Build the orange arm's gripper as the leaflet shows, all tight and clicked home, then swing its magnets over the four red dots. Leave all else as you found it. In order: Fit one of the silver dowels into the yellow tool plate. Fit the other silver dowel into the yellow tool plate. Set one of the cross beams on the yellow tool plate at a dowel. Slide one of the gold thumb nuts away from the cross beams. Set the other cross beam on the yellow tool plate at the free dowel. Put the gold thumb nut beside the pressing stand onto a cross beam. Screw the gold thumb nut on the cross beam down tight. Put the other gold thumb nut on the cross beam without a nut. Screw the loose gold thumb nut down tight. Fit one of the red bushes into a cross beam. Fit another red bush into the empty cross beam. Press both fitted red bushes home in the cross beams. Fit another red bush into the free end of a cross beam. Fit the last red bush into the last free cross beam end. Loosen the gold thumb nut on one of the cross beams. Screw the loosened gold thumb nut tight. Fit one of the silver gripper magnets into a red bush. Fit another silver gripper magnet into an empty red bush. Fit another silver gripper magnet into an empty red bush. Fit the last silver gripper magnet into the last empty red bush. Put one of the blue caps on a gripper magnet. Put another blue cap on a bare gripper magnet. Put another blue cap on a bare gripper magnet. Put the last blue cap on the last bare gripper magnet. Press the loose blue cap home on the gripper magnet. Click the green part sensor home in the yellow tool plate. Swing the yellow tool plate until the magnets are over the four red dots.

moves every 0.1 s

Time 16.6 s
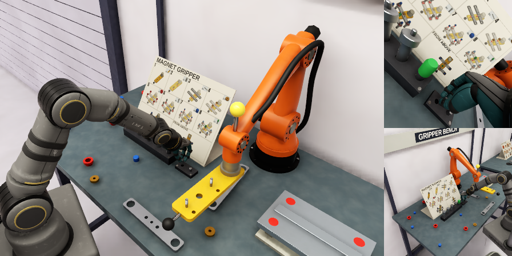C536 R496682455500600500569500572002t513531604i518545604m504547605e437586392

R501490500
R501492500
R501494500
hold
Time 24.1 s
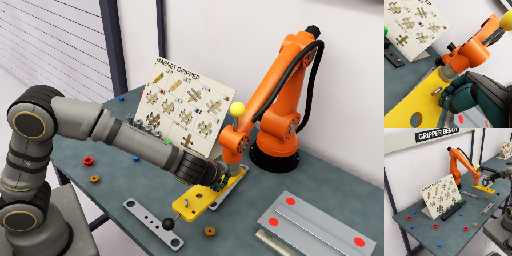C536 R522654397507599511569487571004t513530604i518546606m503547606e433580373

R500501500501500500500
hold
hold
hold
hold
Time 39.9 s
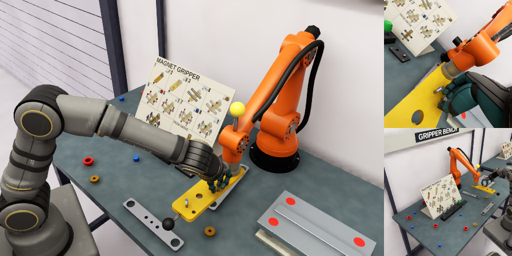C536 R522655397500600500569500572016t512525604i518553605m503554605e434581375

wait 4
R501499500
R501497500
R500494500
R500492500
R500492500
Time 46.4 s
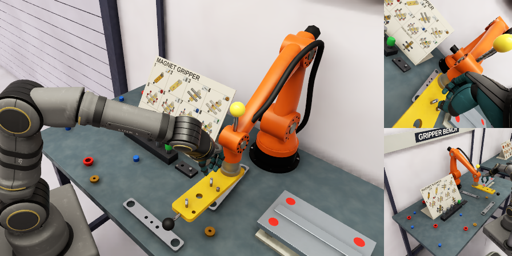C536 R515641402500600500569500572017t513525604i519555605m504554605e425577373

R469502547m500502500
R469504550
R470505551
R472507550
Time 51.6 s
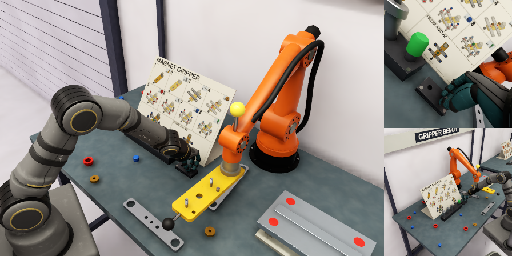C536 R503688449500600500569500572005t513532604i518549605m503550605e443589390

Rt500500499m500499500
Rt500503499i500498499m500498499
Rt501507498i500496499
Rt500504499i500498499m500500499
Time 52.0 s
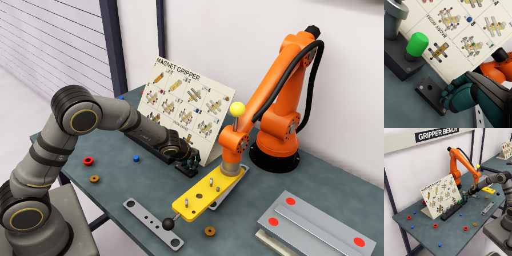C536 R503688449500600500569500572004t513532604i518547605m503549605e443589390

Rt500504499m500499499
Rm500498499
hold
Ri500498499
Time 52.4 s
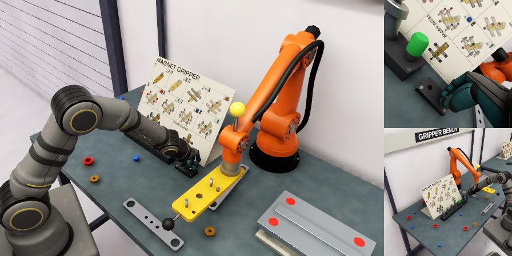C536 R503688449500600500569500572003t513533604i518547605m503550605e443589390

hold
R501499500t500504499
R501497500
R501495500
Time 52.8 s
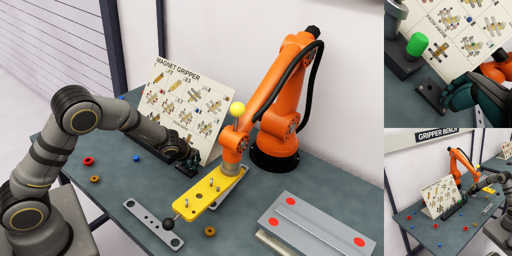C536 R503687449500600500569500572002t513533604i518546604m503550605e443589390

R501493500
R500492500m500497499
R500492501t500504499
R500492501
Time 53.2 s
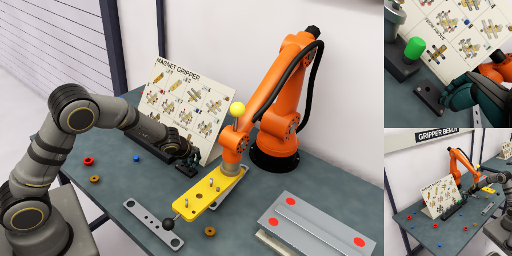C536 R503685449500600500569500572002t513534604i518546604m503550605e442588390

R501493500t500505499
R501494499t500505498i499498500m501497499
R500496499
R500497500
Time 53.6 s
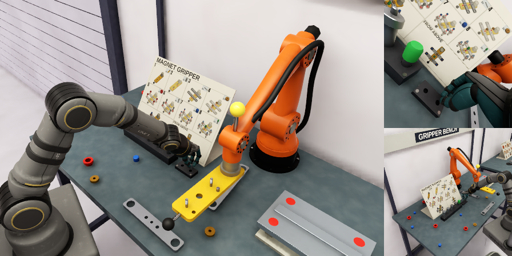C536 R503683449500600500569500572001t513534604i518547605m503550605e441587390

Rt500504499
hold
hold
hold
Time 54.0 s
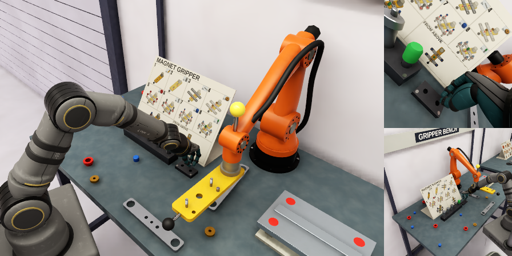C536 R503683449500600500569500572002t513534604i517546605m504550605e440587390

R498493498t500503499i500499500
R496484497t499502499i500501500m500498499
R494472494t499501499e478487497
R493462490t499500500
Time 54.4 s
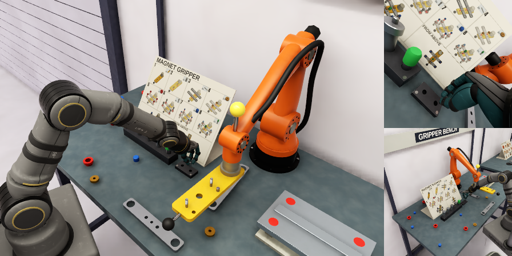C536 R502679448500600500569500572002t513533604i517547605m503550605e437585389

R491454483501500498500t500502500
R489450476501500497500t500503499i500499500m500497499
R487450470502500497500t500506498i500498499
R487452469502500497500i500497499
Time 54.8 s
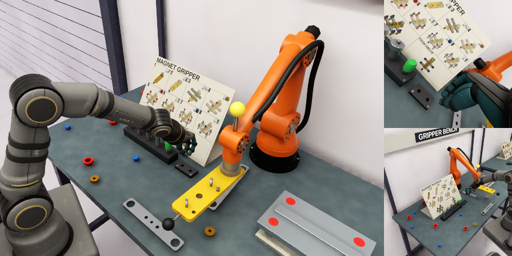C536 R499665443502600501569498572003t513533604i517547605m503550605e426578382

R488453468502500497500
R489455468501500497500
R493461464501500497500m501496499
R498469460
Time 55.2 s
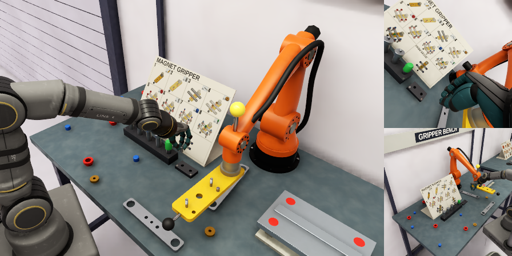C536 R495648431507600504569493572002t513534604i518546605m503550605e414575372

R504480454
R508487449500500500500i500499500
R511493446t500504499m500497498
R513494444t500502499i500501500
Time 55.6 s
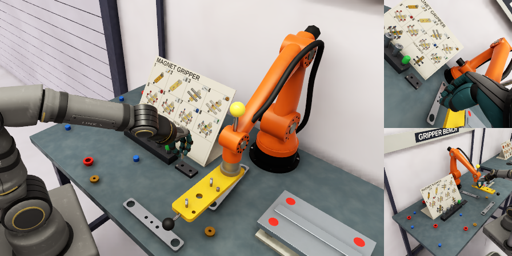C536 R497642415508600504569492572002t513534604i518546605m504550605e408575367

R514495444
R514494443m500498499
R515495443t500503499i500499500
R515496443t500505499i500497500m500497499
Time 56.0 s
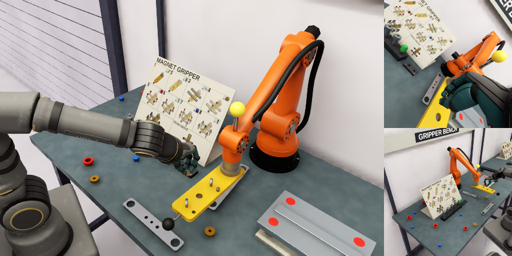C536 R501640396508600505569491572003t513533604i518547605m504549605e408575365

R515501447i500498500
R512507453i500498499
R508517466
R504523479t499504499
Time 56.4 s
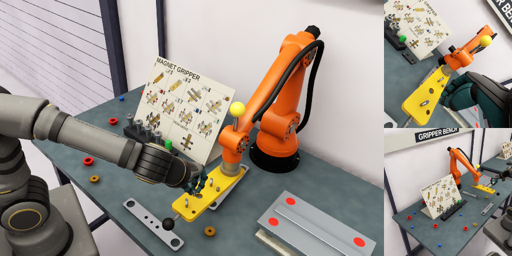C536 R506642380507600504569492572002t513534604i518546605m503549605e413575366

R501525491t499502499i499500500
R500520497
R500513500m500498499
R500506500
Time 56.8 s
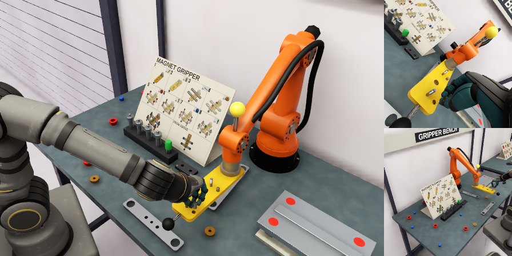C536 R506649378507600504569492572002t513533604i517547605m503549605e416575368

hold
Rm500497499
Rt500503499
hold
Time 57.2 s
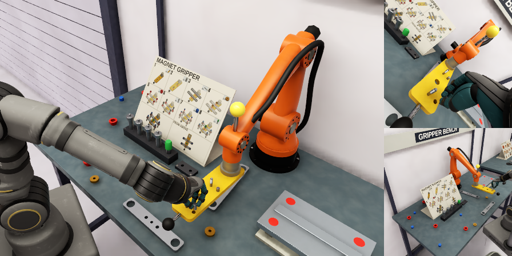C536 R506650378508600504569492572002t513533604i517547605m503549605e416575368

hold
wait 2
R501500501
hold
hold
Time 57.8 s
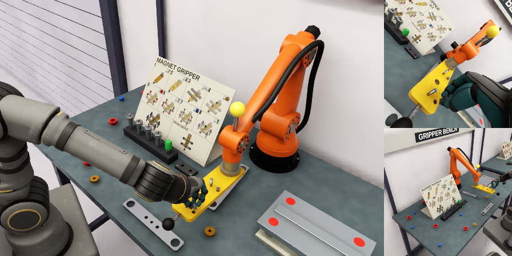C536 R506650378508600504569492572002t513533604i517547605m503549605e416575368

R501501501
R501502501
R500504502499500501500
R499505503498500501500
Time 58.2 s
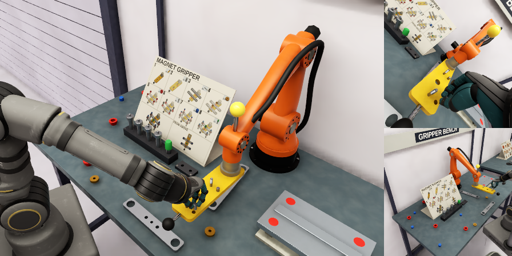C536 R506650378507600504569492572002t513533604i517547605m503549605e417575368

R499506504497500501500
R499506503
R500505503
R500504502
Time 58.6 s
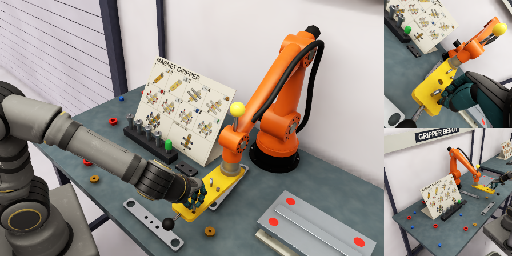C536 R505653379506600501569495572002t513533604i517547605m503549605e417575368

R501503501
Rt499502499
R501502500
hold
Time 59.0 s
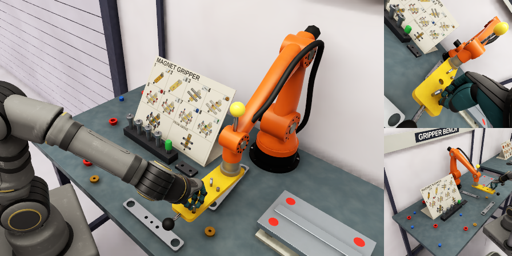C536 R505653380507600501569495572002t513533604i517547605m503549605e417575368

Rt499504499
Ri501499500
hold
hold
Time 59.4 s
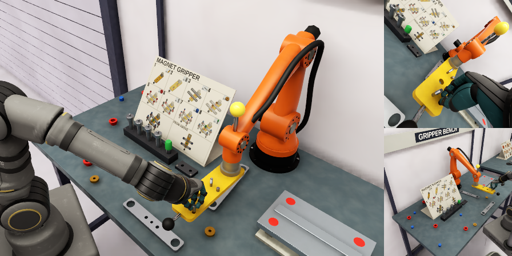C536 R505653380507600501569495572002t513533604i518546605m503549605e417575368

hold
Rt499502500
R500500499
R500499498i499500500
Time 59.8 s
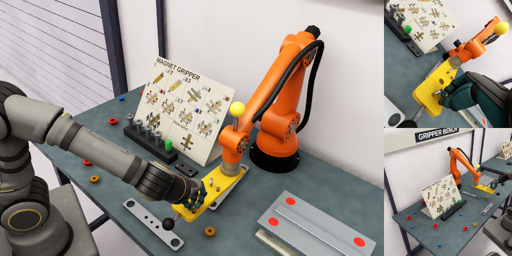C536 R505653380507600501569495572002t513533604i518546605m503549605e417575368

Ri499501500m501498499
Rt500501499
Ri500501500m501499499
hold
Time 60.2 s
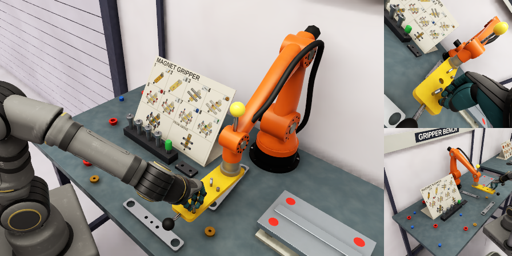C536 R505653379507600501569495572004t513532604i517547605m504549605e417575368

Rm500499500
Rt500504499i500498500m500498500
Rt500505498i500497499
Rm500497499
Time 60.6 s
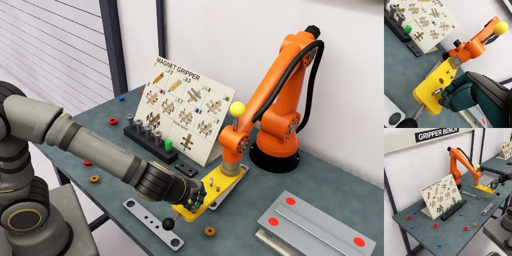C536 R505653379507600501569495572003t513533604i518547605m504550606e417575368

Rt500504499i500498499
Ri500499500
Rt500504499
hold
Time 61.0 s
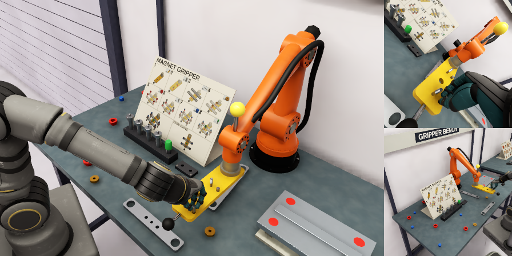C536 R505653379507600501569495572002t513533604i518547605m504550605e417575368

R501500499t500503500
R502501499
R502502498
R501502499t500502499i500501500m500498499
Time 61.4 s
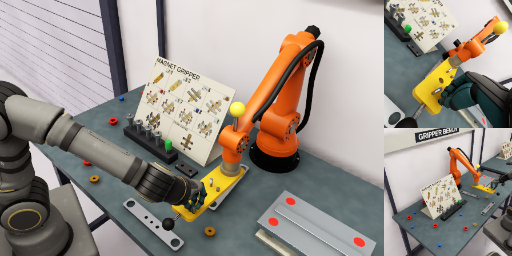C536 R505654379507600501569495572002t513533605i518547605m504550605e417575368

R500502499t500501499
R500502500
hold
R501502500t500501500m500499500
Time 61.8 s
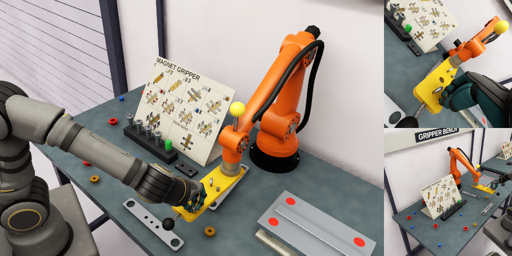C536 R505654379507600501569494572003t513532604i518548605m503549605e418575368

Ri500499500
Rt499502500
hold
Rm500499499
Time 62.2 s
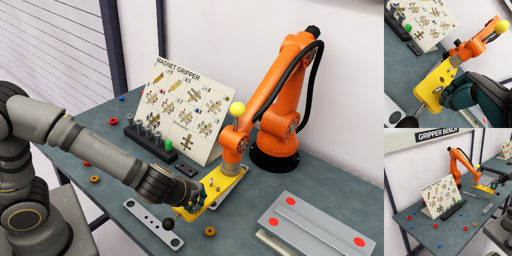C536 R505654379507600501569495572003t513533605i518547605m503549606e418575368

Rt500501499
hold
hold
hold
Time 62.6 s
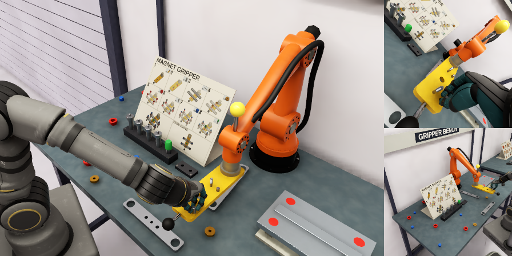C536 R505655379507600501569495572003t513532604i518547605m503549605e418575368

hold
Rt500504499i500499499
Ri500498499
R500499500
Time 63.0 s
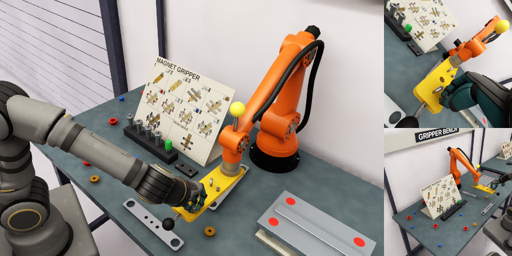C536 R505655379507600501569495572002t513533604i518547605m503550605e418575368

Rm500498500
R499499501
R499499501m500497499
hold
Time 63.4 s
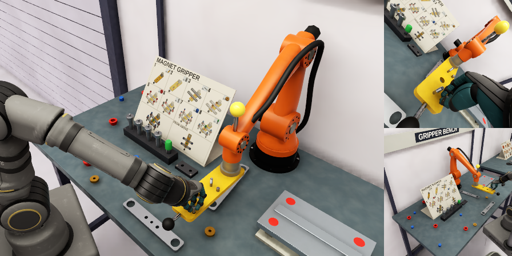C536 R505654379507600501569495572002t513534604i518546605m503549606e417575368

R500500500
Rt500502499i499500500m501498499
hold
Rt500501500
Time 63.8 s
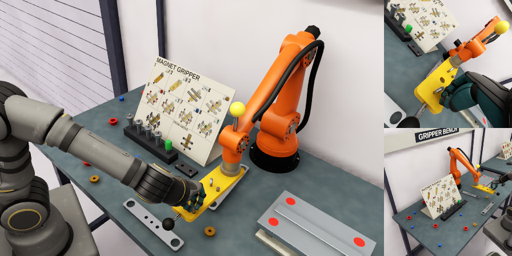C536 R505654379507600501569495572002t513533604i517547605m504549605e417575368

Rt500502500i500499500m500498499
Rt500503499
hold
hold
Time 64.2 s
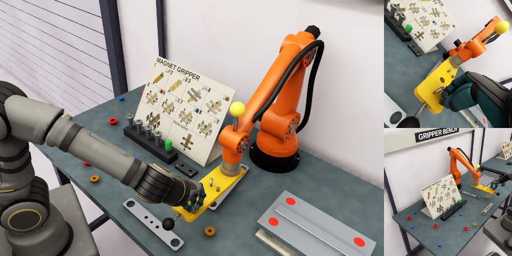C536 R505654379507600501569495572002t513533604i518547605m503549605e417575368

R501499500t499502500
R502499501
hold
Rt500502499i500501500
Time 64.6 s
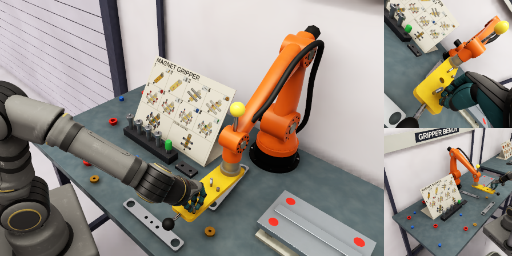C536 R505654379507600501569495572003t513533605i518547605m503549605e417575368

Rm500499499
R500501500t500501499
Rm500499500
R500502500t500502500i500498500
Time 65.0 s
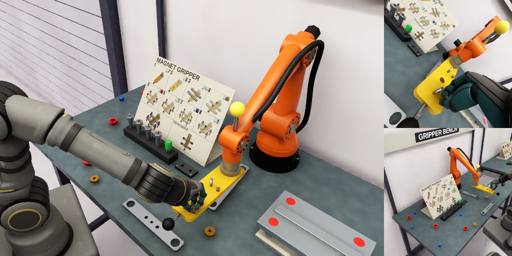C536 R505654379507600501569495572004t513532604i518548605m503549605e417575368

R501502500t500504499i500497499m500498500
R501502500
R501502500i500498499
Ri500499500
